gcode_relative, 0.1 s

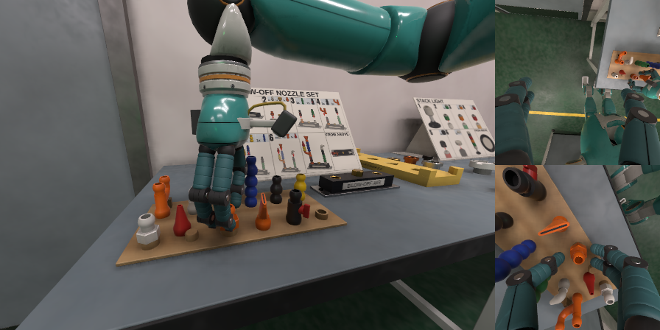R 398 -57 43, 0 0 -100, -85 52 0, 37, tips 0 -28 145, 12 27 146, -12 27 146. L 464 245 338, 0 0 -100, 0 -100 0, 126, tips 0 75 145, 12 -74 147, -12 -74 147. Base. Head -16 15. Camera 189 -25 162, 93 -26 -26, -27 -96 0

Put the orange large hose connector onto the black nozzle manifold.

T1 G91 G1 X0.5 Y0.8 Z-2.6 A0.0 B0.0 C0.0 S37.7
